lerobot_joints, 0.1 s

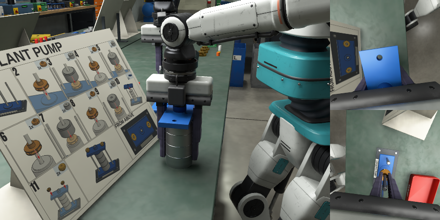R joints 101 24 -98 97 -80 85 5, 446 -67 91, 0 0 -100, 92 -38 -1, 17. L joints 101 51 -111 99 -85 77 -66, 475 272 26, 0 0 -100, -92 38 0, 58. Torso joints 355. Base. Camera 614 889 363, -16 -92 -36, -98 17 0
{"right_j1.pos": 100.9, "right_j2.pos": 23.7, "right_j3.pos": -98.0, "right_j4.pos": 97.1, "right_j5.pos": -80.2, "right_j6.pos": 85.0, "right_j7.pos": 4.8, "right_grip.pos": 13, "left_j1.pos": 101.2, "left_j2.pos": 50.8, "left_j3.pos": -111.2, "left_j4.pos": 98.9, "left_j5.pos": -84.7, "left_j6.pos": 76.6, "left_j7.pos": -66.3, "left_grip.pos": 45, "t1.pos": 354.8, "forward.pos": 0.0, "left.pos": 0.0, "turn_left.pos": 0.0}

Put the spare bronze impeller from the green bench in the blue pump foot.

{"right_j1.pos": 98.3, "right_j2.pos": 23.7, "right_j3.pos": -99.7, "right_j4.pos": 97.7, "right_j5.pos": -83.3, "right_j6.pos": 82.5, "right_j7.pos": 5.4, "right_grip.pos": 0, "left_j1.pos": 101.4, "left_j2.pos": 50.9, "left_j3.pos": -111.1, "left_j4.pos": 99.0, "left_j5.pos": -84.6, "left_j6.pos": 76.9, "left_j7.pos": -66.2, "left_grip.pos": 37, "t1.pos": 355.0, "forward.pos": -0.1, "left.pos": 0.0, "turn_left.pos": 0.0}
